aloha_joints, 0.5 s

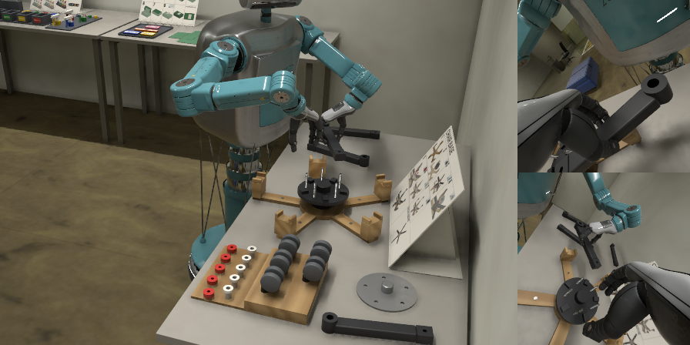R joints 79 73 -57 96 115 -81 -53, 465 -349 244, 0 0 -100, 26 96 0, 60, tips 15 9 125, 24 84 126, 6 84 126. L joints 71 2 -61 78 90 -95 -66, 406 -66 144, 0 0 -100, 73 68 0, 28, tips 15 -24 124, 24 -67 125, 6 -67 125. Torso joints 265. Base. Camera 1232 -1697 941, -50 73 -46, 82 57 2
[1.239, 0.028, -1.060, 1.368, 1.570, -1.664, -1.153, 0.29, 0.015, -0.024, 0.124, 0.024, -0.067, 0.125, 0.006, -0.067, 0.125, 1.376, 1.276, -0.993, 1.672, 2.007, -1.419, -0.924, 0.62, 0.015, 0.009, 0.125, 0.024, 0.084, 0.126, 0.006, 0.084, 0.126, 0.265, 0.000, 0.000, 0.000]

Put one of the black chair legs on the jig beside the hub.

[1.376, -0.142, -1.241, 1.127, 1.711, -1.585, -1.312, 0.14, 0.019, -0.053, 0.114, 0.022, -0.053, 0.120, 0.006, -0.052, 0.120, 1.376, 1.275, -0.993, 1.672, 2.007, -1.418, -0.924, 0.63, 0.015, 0.009, 0.125, 0.024, 0.083, 0.126, 0.006, 0.084, 0.126, 0.265, 0.000, 0.000, 0.000]
